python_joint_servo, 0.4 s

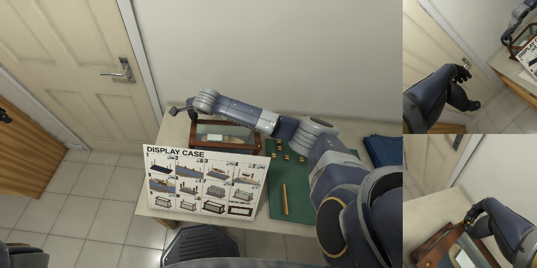R joints 25 58 -85 79 30 -62 50, 577 -47 982, 0 0 -100, 98 18 0, 6, tips 16 36 123, 23 57 124, 6 57 123, -9 41 58, -21 40 53. L joints 94 67 -45 101 99 -94 -28, 376 412 1260, 18 -11 -98, -85 49 -21, 66, tips 15 -6 125, 21 -87 125, 4 -87 125, -12 -88 122, -27 -89 109. Torso joints 728. Base. Head -9 56. Camera 101 -9 1577, 55 -8 -83, -15 -99 0
right.servo_j([0.431, 1.009, -1.484, 1.378, 0.520, -1.088, 0.873])
right.gripper.move(0.006)
right.move_thumb(0.016, 0.036, 0.123)
right.move_index(0.023, 0.057, 0.124)
right.move_middle(0.006, 0.057, 0.123)
right.move_ring(-0.009, 0.041, 0.058)
right.move_little(-0.021, 0.040, 0.053)
left.servo_j([1.648, 1.172, -0.787, 1.771, 1.729, -1.643, -0.483])
left.gripper.move(0.066)
left.move_thumb(0.015, -0.006, 0.125)
left.move_index(0.021, -0.087, 0.125)
left.move_middle(0.004, -0.087, 0.125)
left.move_ring(-0.012, -0.088, 0.122)
left.move_little(-0.027, -0.089, 0.109)
torso.move(0.728)
base.move(0.000, 0.000, 0.000)
head.move(-0.149, 0.986)

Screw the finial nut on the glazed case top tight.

right.servo_j([0.078, 0.991, -1.295, 1.131, 0.294, -1.591, 1.646])
right.gripper.move(0.000)
right.move_thumb(0.017, 0.049, 0.119)
right.move_index(0.022, 0.053, 0.123)
right.move_middle(0.006, 0.052, 0.123)
right.move_ring(-0.010, 0.043, 0.055)
right.move_little(-0.022, 0.042, 0.051)
left.servo_j([1.643, 1.176, -0.788, 1.768, 1.728, -1.641, -0.480])
left.move_middle(0.004, -0.088, 0.125)
left.move_little(-0.027, -0.090, 0.109)
